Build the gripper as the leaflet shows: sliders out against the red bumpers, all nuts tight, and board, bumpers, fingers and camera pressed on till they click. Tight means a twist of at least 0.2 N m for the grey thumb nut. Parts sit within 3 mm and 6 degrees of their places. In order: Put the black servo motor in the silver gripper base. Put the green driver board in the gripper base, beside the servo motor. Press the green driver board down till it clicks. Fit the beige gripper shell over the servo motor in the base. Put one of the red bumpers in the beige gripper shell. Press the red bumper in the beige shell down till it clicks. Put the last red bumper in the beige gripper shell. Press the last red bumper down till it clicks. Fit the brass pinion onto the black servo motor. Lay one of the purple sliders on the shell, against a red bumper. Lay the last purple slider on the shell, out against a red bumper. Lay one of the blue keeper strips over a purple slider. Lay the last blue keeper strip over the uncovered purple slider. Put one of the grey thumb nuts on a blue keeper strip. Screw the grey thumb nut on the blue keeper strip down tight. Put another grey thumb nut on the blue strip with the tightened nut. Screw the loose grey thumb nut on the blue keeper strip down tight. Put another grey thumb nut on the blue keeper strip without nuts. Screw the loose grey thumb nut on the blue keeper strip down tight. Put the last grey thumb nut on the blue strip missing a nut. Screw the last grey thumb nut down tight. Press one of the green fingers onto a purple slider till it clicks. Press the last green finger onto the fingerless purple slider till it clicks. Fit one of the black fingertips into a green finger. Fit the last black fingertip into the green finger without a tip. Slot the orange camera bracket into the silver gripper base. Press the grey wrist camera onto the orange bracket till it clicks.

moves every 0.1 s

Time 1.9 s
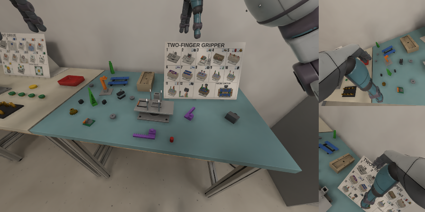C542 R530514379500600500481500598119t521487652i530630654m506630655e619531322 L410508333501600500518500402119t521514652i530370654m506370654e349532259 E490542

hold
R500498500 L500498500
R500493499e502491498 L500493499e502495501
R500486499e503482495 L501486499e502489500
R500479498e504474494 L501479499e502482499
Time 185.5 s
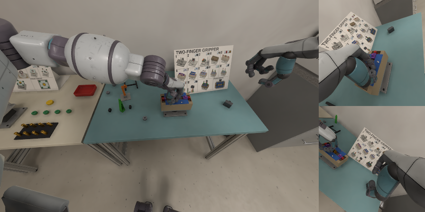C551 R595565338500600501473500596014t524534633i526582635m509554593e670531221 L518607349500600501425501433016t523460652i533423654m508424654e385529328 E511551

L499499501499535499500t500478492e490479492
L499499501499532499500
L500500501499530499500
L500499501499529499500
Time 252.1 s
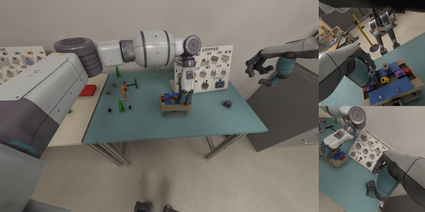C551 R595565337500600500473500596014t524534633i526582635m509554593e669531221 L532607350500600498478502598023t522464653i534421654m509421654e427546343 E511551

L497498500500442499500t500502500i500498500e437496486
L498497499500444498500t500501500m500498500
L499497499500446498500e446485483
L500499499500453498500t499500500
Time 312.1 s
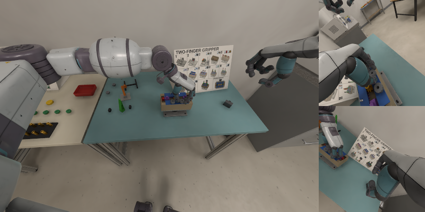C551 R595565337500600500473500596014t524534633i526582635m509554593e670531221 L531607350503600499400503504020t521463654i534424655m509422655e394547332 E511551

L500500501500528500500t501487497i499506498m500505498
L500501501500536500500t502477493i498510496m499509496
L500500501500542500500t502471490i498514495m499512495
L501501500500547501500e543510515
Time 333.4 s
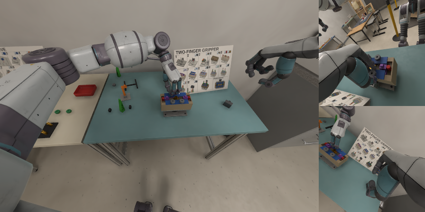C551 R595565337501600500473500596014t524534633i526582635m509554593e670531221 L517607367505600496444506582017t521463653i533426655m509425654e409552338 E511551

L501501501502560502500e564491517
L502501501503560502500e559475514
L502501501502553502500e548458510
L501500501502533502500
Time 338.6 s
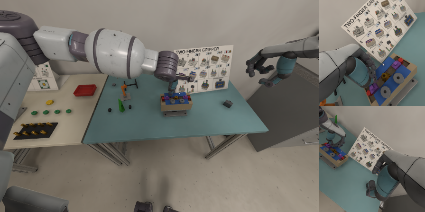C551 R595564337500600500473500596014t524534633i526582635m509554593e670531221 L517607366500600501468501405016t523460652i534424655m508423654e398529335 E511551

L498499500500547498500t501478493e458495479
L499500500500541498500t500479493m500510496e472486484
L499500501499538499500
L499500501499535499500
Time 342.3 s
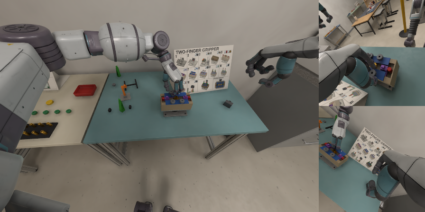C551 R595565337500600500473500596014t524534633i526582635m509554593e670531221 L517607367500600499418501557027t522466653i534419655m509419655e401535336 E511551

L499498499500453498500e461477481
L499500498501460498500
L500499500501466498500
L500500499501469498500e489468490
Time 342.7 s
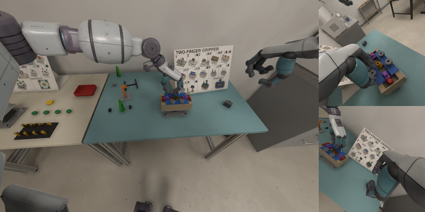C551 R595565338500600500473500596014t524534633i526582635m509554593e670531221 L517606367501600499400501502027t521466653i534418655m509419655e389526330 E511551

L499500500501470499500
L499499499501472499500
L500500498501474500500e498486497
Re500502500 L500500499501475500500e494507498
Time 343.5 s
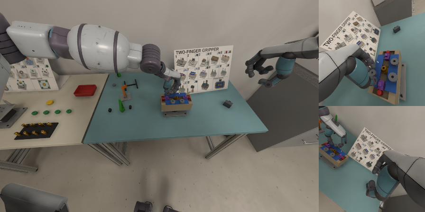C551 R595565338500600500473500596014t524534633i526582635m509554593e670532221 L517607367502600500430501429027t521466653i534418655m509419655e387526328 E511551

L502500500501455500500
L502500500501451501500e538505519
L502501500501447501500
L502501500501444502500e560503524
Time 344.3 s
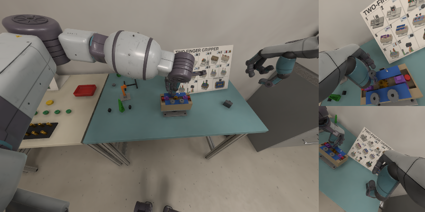C551 R595565337500600500473500596014t524534633i526582635m509554593e669532221 L517607366500600501527501404027t521466653i534418655m509419655e411532340 E511551

hold
Lt500498500i500503500m500503500
L501501500499501500500t500495500i500505500m500505500
Li500505500m500505500
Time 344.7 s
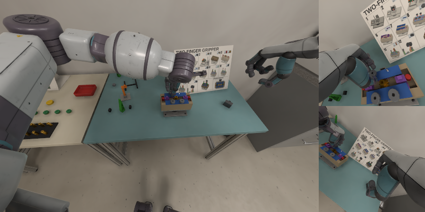C551 R595565337500600500473500596014t524534633i526582635m509554593e669532221 L517607366500600501527501404023t521464653i534421655m509421655e411532340 E511551

L499500500500505500500t500495500i500505500m500505500
L499500500500523500500t500496499i500502499m500502499e476495492
L499501500500543500500t501486496i499507498m499506497
L498500499500552500500t502478492i498510496m499510495e448495479
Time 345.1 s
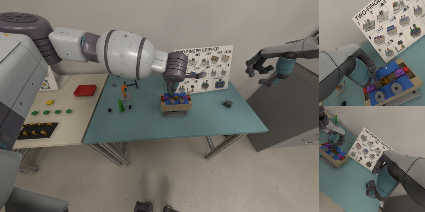C551 R595565337500600500473500596014t524534633i526582635m509554593e669532221 L517607367499600501497501400018t522462653i534424654m509423654e403530337 E511551

L498500500499553499500t502480493i498509497m499509496
L499500501499548498500t501480494i498511497m500510496e460495480
L499500501499542498500e471487484
L499500500499538498500t500479493m500510496
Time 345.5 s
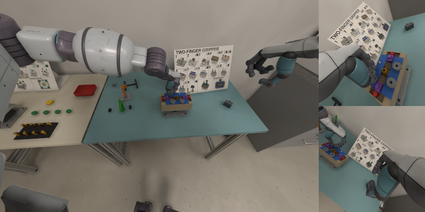C551 R595565337500600500473500596014t524534633i526582635m509554593e670532221 L517607366500600501436501423016t523461653i534424655m509424654e388527330 E511551

L499500500499535499500e488487492
L499500501499532499500t500481494
L499500501499530499500t500482495i499510497m500509497
L499500501499529499500
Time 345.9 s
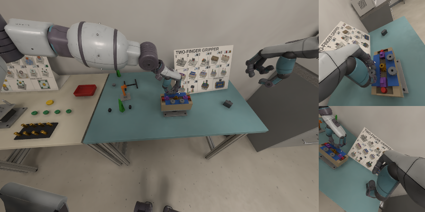C551 R595565337500600500473500596014t524534633i526582635m509554593e670532221 L517607367501600501408502460016t522460653i534424655m508424654e385523328 E511551

L500500501499529499500t500483495i498509497e499524502
L501500501499531499500t500484495e502543504
L500500501499533499500t500485495i498508497m500508497e507546506
L500501501499535500500i499507497m500507497
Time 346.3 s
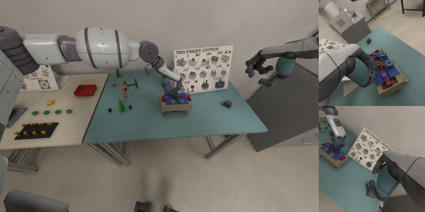C551 R595565338500600501473500596014t524534633i526582635m509554593e670532221 L517607367503600500400503501017t522461653i534424655m509424654e386537329 E511551

L501501501499539500500t499486495
L501500501499545501500t499485496i498508498m500508497e536518517
L501500501499550501500t500483495i498509497m500509496
L501500501499555501500t500481494i498510497m500510496e556508522
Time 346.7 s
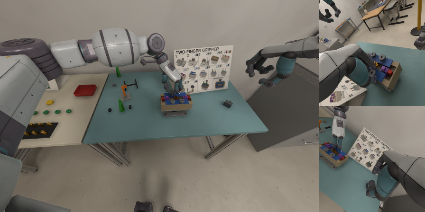C551 R595565337500600500473500596014t524534633i526582635m509554593e670532222 L517607367503600499418503557017t522461653i534424654m509423654e399545335 E511551

L501501500499559501500t500482494
L502501500499560501500i498509497e565498519
L502501500500560502500
L502500500500560502500e560480512
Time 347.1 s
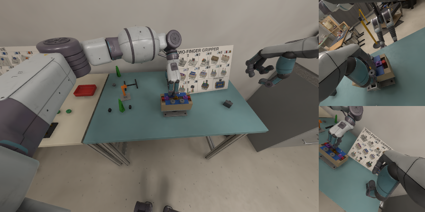C551 R595565337500600500473500596014t524534633i526582635m509554593e669532221 L517607367503600498486503599016t521461653i534425654m509423654e421546342 E511551

L502500500500550502500e547468508
L501500500500528502500
hold
hold
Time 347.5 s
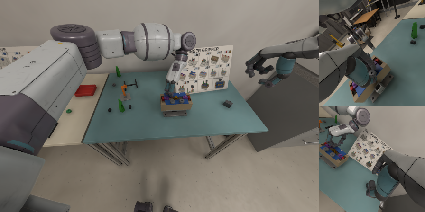C551 R595565337500600500473500596014t524534633i526582635m509554593e669532222 L517607367501600497531502595017t522461653i534424654m509424654e433538345 E511551

Lt500485496i499507498m499508497
L500500499500499501500t500494499i500503499m500503499
Lt500501500i500499500m501500500
L500500499500495500500m500499500
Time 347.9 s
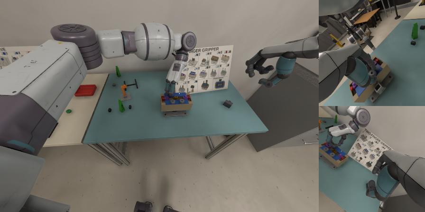C551 R595565337500600500473500596014t524534633i526582635m509554593e669532221 L517607367500600497530503595018t522462653i534424654m509423654e433538344 E511551

L500500500500477500500i499499500m500499500e483500498
L499500500500457500500t500500499i500499500m500499500
L498499500500445500500t500502500i500497500m500497500e450502491
L498498500500441500500i500497500
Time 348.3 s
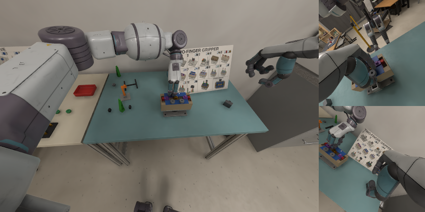C551 R595565337500600500473500596014t524534633i526582635m509554593e669532221 L517608367500600498481502598023t521465653i534422654m510421655e422539343 E511551

L498497500500440499500e437496483
L498499499500441498500m500498500
L499498499501444498500i500499500e441488478
L499499499501448498500
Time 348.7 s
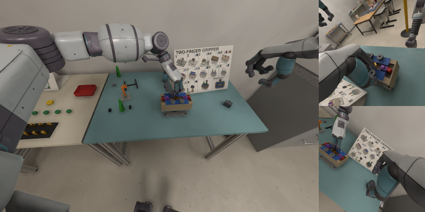C551 R595565337500600500473500596014t524534633i526582635m509554593e670532221 L517607367500600498416501554026t522466653i534419654m509419654e400536336 E511551

L500498499501454498500e463477482
L500499499500461498500
L501499499501467498500e482470488
L500500499501469499500
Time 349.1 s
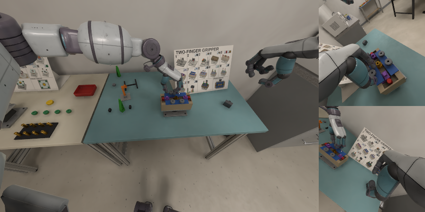C551 R595565338500600500473500596014t524534633i526582635m509554593e670532221 L517607367501600499400501500027t522466653i534419654m509418654e389526330 E511551

L500499499501470499500
L500500499501472499500
L500499499501473499500e496492496
L500499499501473500500e492512498
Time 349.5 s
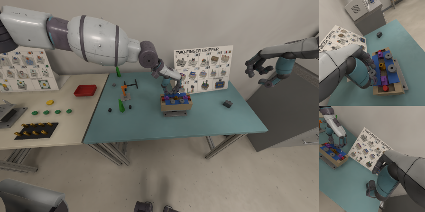C551 R595565338500600500473500596014t524534633i526582635m509554593e669532222 L517607367502600499408501461027t522466653i534419654m509418654e388516328 E511551

L500501499501471500500e494529501
L501499500502467500500
L501500500501463500500
L502499500502460500500
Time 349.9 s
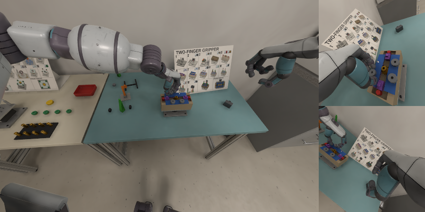C551 R595565338500600500473500596014t524534633i526582635m509554593e670532221 L517607366502600499434501425027t522466653i534419654m509418654e388525329 E511551

L502500500502455501500e529507516
L502501500501450501500
L502501500501445501500e556502524
Re500499500 L501502500501446502500
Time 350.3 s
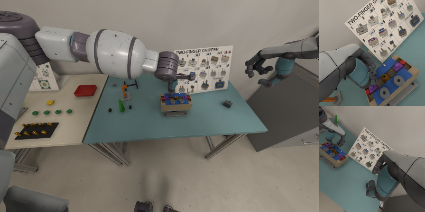C551 R595565338500600500473500596014t524534633i526582635m509554593e670532222 L517608366502600499496500400027t522466653i534419654m509418654e401529336 E511551

L501500500502464503500
hold
L499502499500497502500
hold
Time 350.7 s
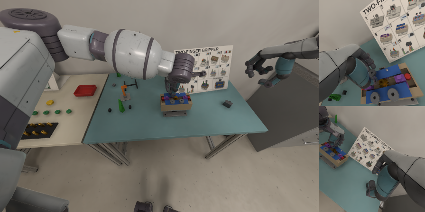C551 R595565338500600500473500596014t524534633i526582635m509554593e669531221 L517608366500600501527501404027t522466653i534419654m509418654e412529340 E511551

hold
L501500500500501501500t500497500i500503500m500504500
Lt500495500i500504500m500505500
L500500500500501500500i500505500m500505500
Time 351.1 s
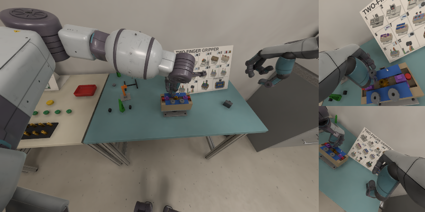C551 R595565338500600500473500596014t524534633i526582635m509554593e669531221 L517608366499600501527501404022t522464653i534421655m509421655e412528340 E511551

L499500500500505500500t500496500i500505500m500505500
L499500500500523500500t500496499i499502499m500502499
L499500500500542500500t501486496i499506498m499506497e454497484
L498500500499552499500t502477492i498510496m499510495
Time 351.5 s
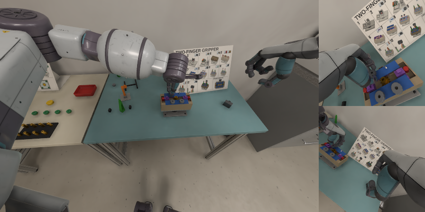C551 R595565338500600500473500596014t524534633i526582635m509554593e669531221 L517608367499600501498501400019t522462653i534423654m509423654e404528337 E511551

L498500500499553499500t502478493e449497478
L498500501500548498500i498511497m499511496
L499500501499542498500t501479493e471486484
L499500501499538498500
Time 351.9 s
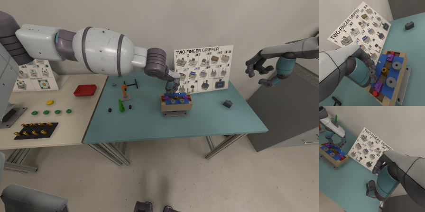C551 R595565337500600500473500596014t524534633i526582635m509554593e670531221 L517608366500600501436501423016t522460653i534423654m508424654e389525330 E511551

L499500501499535499500m500510496e489483492
L499500501499532499500
L500500501499529499500t500481494
L500500501499528499500t500482494m500509496
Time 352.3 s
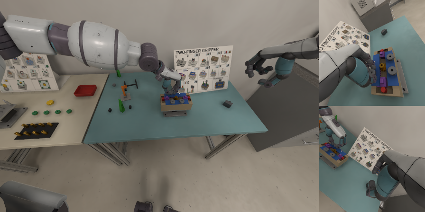C551 R595565338500600500473500596014t524534633i526582635m509554593e669531221 L517608367501600501409501459016t522460653i534423655m508424654e387521328 E511551

L500500501499528499500i499509497e503508503
L500500501499530500500m500508497
L500500501499531500500t500483495
L500500501499531499500e510528508
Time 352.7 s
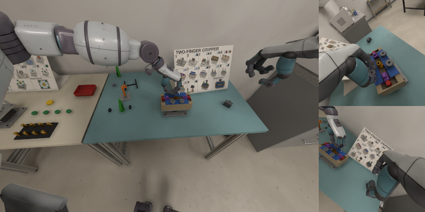C551 R595565337500600501473500596014t524534633i526582635m509554593e669531221 L517607367502600501400502499016t522460653i534424654m508424654e388527329 E511551

L500500501499534500500
L501500501499541500500e529523515
L501500501499548501500
L501500500499553501500e550515521
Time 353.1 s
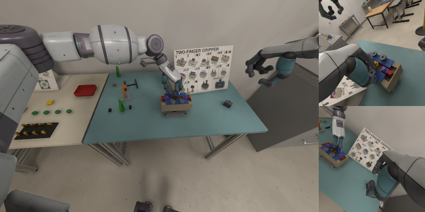C551 R595565338501600501473500596014t524534633i526582635m509554593e670531221 L517608368503600500414503551016t522460653i534424654m508424654e398537335 E511551

L502501500499557501500e560509522
L502500500499559501500t500484495
L502500499499560502500e565500516
L502501499500560502500e562495513
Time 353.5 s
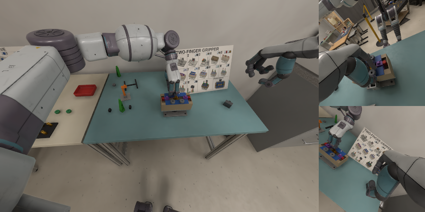C551 R595565337501600500473500596014t524534633i526582635m509554593e670531221 L517608367503600497478503597016t522461653i534424654m508424654e420540342 E511551

L502500499500556503500e556486509
L501500499500537503500
hold
hold
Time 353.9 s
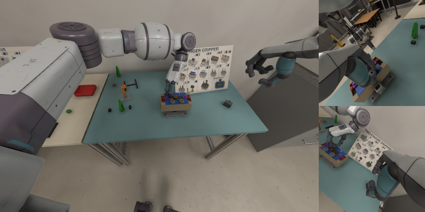C551 R595565338500600500473500596014t524534633i526582635m509554593e669531221 L517608367501600496531503595016t522461653i534425654m508425654e434537345 E511551

hold
hold
Lt500491498i499503499m500504499
Lt501500500i500499500m500501500
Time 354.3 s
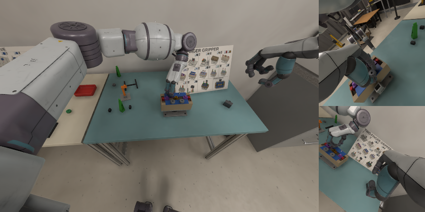C551 R595565337500600500473500596014t524534633i526582635m509554593e669531221 L517608367500600497530503595017t522461653i534425654m508424654e434536345 E511551

L500500499501499500500t500501500m500499500
L500500499501495500500e497497500
L500500500500477500500t500500499i500499500m500499500
L499499500500457500500t500500499m500498500e464502495
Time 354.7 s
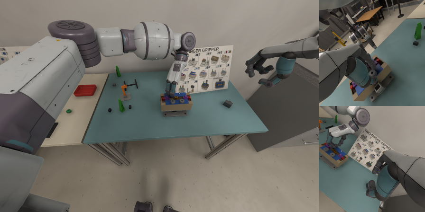C551 R595565338500600500473500596014t524534633i526582635m509554593e669531221 L518608367500600498519502598021t522464653i535423654m508423654e432536344 E511551

L498499500500444500500t500502500i500497500m500497500
L497497500500441500500t500502500i500497500m500497500e442499488
L497498499500440499500t500502500e438496484
L498497500500440498500t500501500m500498500
